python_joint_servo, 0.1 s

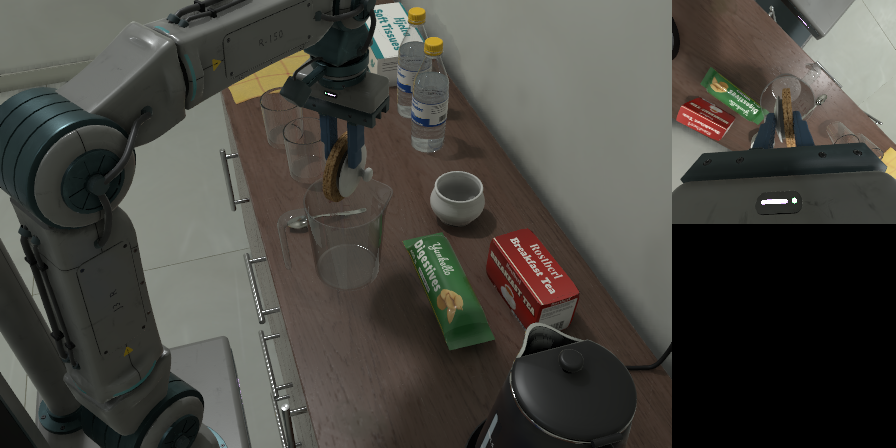R joints -39 -2 -5 97 0 86 -12, 372 206 1059, 0 0 -100, -71 71 0, 24. Torso joints 341. Camera 198 -484 1621, 16 70 -70, 96 -26 -4
arm.servo_j([-0.675, -0.039, -0.089, 1.688, -0.001, 1.495, -0.201])
arm.gripper.move(0.024)
torso.move(0.341)

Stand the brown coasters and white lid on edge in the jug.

arm.servo_j([-0.674, -0.043, -0.089, 1.710, -0.002, 1.477, -0.202])
arm.gripper.move(0.018)
